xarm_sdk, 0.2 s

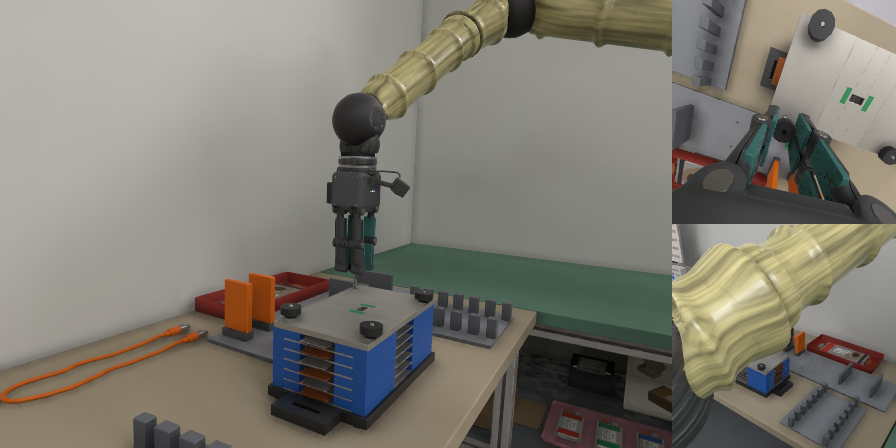R 766 -119 974, 0 0 -100, 21 98 -1, 24. Base. Camera 596 612 1130, 27 -96 -13, -96 -27 3
arm.set_servo_cartesian([766.1, -118.8, 974.3, -179.7, -0.2, 167.6])
arm.set_gripper_position(181)
base.move(0.0, 0.0, 0.0)

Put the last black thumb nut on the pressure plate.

arm.set_servo_cartesian([764.8, -117.4, 973.9, -180.0, -0.4, 168.8])
arm.set_gripper_position(147)
